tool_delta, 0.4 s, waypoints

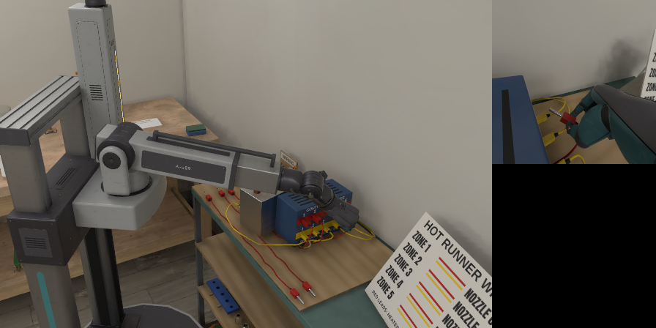R 341 946 1314, 11 92 37, 94 2 -34, 0, tips 16 41 120, 16 65 122, 7 33 70, -8 29 64, -17 31 56. Base. Camera 1884, 1 48 88, 100 -1 0

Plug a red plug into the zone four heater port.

R502495497514509471500t505531480i508459479m500500499r500500499l500500501 B500500500
